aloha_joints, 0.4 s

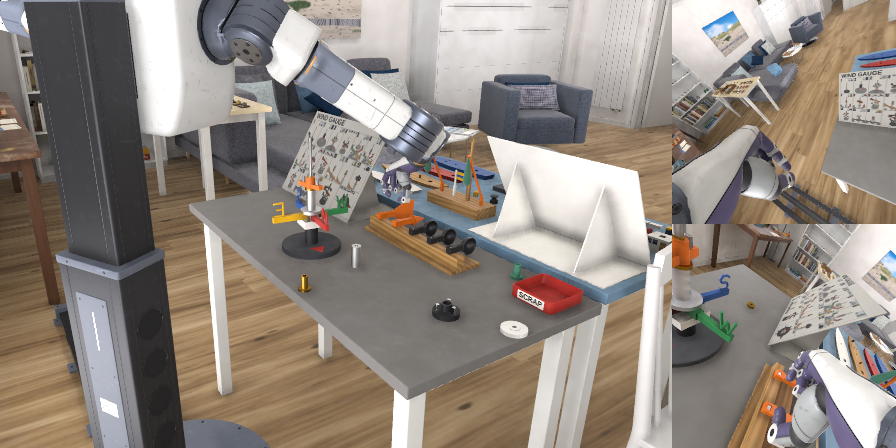R joints 43 42 -51 64 92 -56 -55, 597 -276 114, -6 4 -100, 55 84 0, 23, tips 16 20 106, 17 74 107, 7 43 74, -10 40 66, -22 40 59. L joints 49 101 -26 128 85 -75 57, 419 402 513, 5 -13 -99, -94 -35 0, 0, tips 15 -38 125, 16 -56 126, 6 -44 74, -10 -40 66, -22 -39 59. Torso joints 809. Base. Camera -752 -812 598, 82 44 -36, 47 -88 0
[0.857, 1.771, -0.454, 2.235, 1.488, -1.317, 0.990, 0.00, 0.015, -0.038, 0.125, 0.016, -0.056, 0.126, 0.006, -0.044, 0.074, -0.010, -0.040, 0.066, -0.022, -0.039, 0.059, 0.742, 0.725, -0.898, 1.119, 1.599, -0.980, -0.956, 0.24, 0.016, 0.020, 0.106, 0.017, 0.074, 0.107, 0.007, 0.043, 0.074, -0.010, 0.040, 0.066, -0.022, 0.040, 0.059, 0.809, 0.000, 0.000, 0.000]

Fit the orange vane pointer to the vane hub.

[0.857, 1.770, -0.454, 2.234, 1.488, -1.317, 0.990, 0.00, 0.014, -0.039, 0.124, 0.016, -0.056, 0.126, 0.006, -0.044, 0.075, -0.010, -0.041, 0.066, -0.021, -0.039, 0.059, 0.771, 0.679, -0.889, 1.002, 1.616, -1.009, -1.106, 0.24, 0.016, 0.020, 0.106, 0.017, 0.074, 0.107, 0.007, 0.044, 0.073, -0.010, 0.040, 0.066, -0.021, 0.040, 0.059, 0.809, 0.000, 0.000, 0.000]
